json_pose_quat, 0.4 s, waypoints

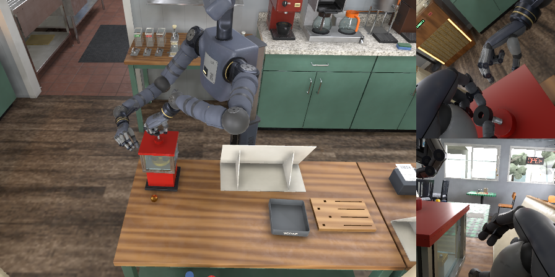R 545 54 983, -23 75 -62, 57 62 53, 41, tips 15 19 124, 24 75 125, 6 75 125, -10 40 66, -21 39 60. L 453 132 1080, 0 0 -100, -88 47 0, 12, tips 18 -27 107, 18 -65 108, 6 -45 63, -10 -42 56, -22 -41 51. Base. Camera 759 1207 2000, -35 -67 -65, -89 46 1
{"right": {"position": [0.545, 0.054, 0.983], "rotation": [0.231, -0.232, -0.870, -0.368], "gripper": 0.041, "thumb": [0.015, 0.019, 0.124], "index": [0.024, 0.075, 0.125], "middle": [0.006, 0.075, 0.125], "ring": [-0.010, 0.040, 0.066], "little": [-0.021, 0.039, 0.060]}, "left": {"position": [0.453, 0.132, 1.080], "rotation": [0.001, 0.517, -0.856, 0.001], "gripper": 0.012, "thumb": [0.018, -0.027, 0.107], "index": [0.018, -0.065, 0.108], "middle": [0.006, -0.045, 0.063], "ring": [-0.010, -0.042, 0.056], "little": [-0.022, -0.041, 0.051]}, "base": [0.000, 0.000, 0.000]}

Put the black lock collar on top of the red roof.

{"right": {"position": [0.546, 0.055, 0.983], "thumb": [0.015, 0.018, 0.124]}, "left": {"position": [0.450, 0.126, 1.076], "rotation": [0.003, 0.517, -0.856, 0.002], "gripper": 0.000, "thumb": [0.016, -0.030, 0.105], "index": [0.019, -0.059, 0.106], "ring": [-0.011, -0.042, 0.056], "little": [-0.021, -0.041, 0.051]}}
